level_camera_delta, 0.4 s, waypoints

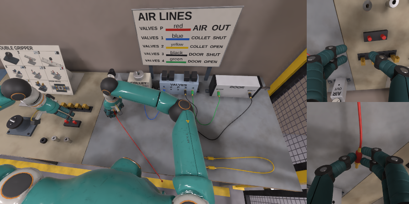R -263 676 367, -21 98 2, -79 -16 -59, 7, tips 0 -11 146, 12 14 147, -12 11 147. L -458 568 302, 2 99 10, -96 -1 29, 40, tips 0 29 145, 12 -28 147, -12 -28 146. Base. Camera 732, -7 85 53, 100 8 0

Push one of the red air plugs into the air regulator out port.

R468493578495546512493t500506498i500496499m500493497 L500500500500500500499t500500500i500499500m500500500 B500500500
